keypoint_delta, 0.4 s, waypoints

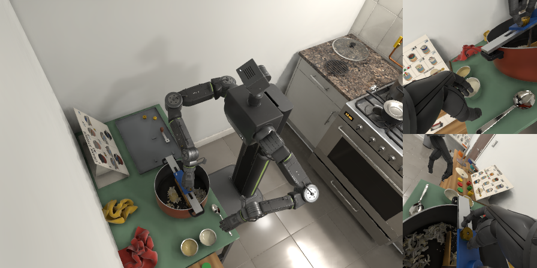R 32 1444 696, 1 100 0, -4 0 -100, 7, tips -3 26 105, 28 53 105, 5 37 59, -8 34 53, -18 34 47. L 220 1497 534, -11 97 21, 88 0 48, 35, tips 13 -15 105, 18 -63 105, 3 -63 105, -10 -64 102, -24 -66 92. Base. Camera 1620, 5 81 59, 100 -6 0

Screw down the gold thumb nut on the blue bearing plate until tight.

R501499500497501493497501506t510508500i493491498m500500500r500500499l500500499 L500500499496500500504500504t500500499i500500500m500500500r500501500l500500500 B501499500
